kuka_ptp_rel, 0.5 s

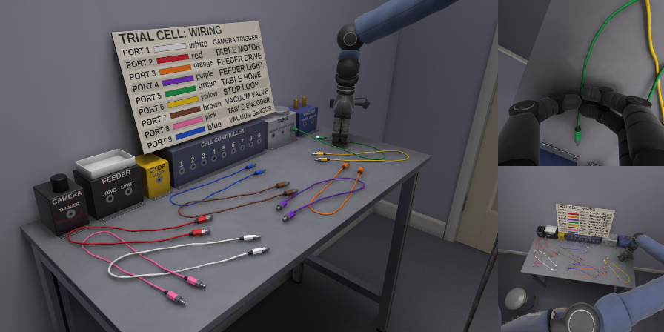R joints 86 87 -116 91 -60 -2 0, 498 -808 2, -1 0 -100, -7 100 0, 0, tips 0 -11 158, 15 9 160, -15 9 159. Torso joints 793. Camera 329 552 505, 33 -85 -41, -93 -36 0

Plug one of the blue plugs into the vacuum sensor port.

PTP_REL {A1 0.81, A2 1.46, A3 1.32, A4 1.43, A5 -2.11, A6 -0.55, A7 -0.16}
SET_thumb({thumb_x 0.0, thumb_y 1.7, thumb_z -1.1})
SET_index({index_x 0.0, index_y -3.2, index_z -0.2})
SET_middle({middle_x 0.0, middle_y -3.6, middle_z -0.2})
